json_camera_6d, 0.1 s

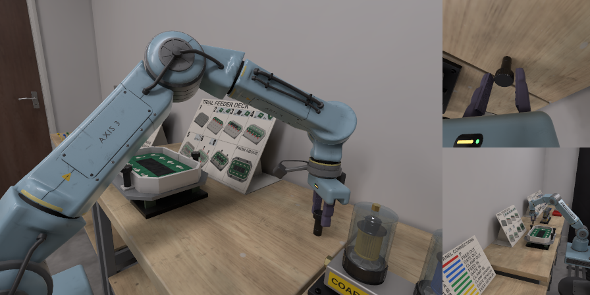R 218 142 518, -3 97 25, -1 -25 97, 38. Base. Camera 315, 2 -97 -26
{"arm": {"position": [0.218, 0.142, 0.518], "rotation": [-1.000, -0.026, -0.016, -0.009, -0.252, 0.968], "gripper": 0.038}, "base": [0.000, 0.000, 0.000]}

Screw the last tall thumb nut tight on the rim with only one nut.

{"arm": {"position": [0.218, 0.142, 0.517], "rotation": [-1.000, -0.025, -0.015, -0.008, -0.252, 0.968], "gripper": 0.000}, "base": [0.000, 0.000, 0.000]}
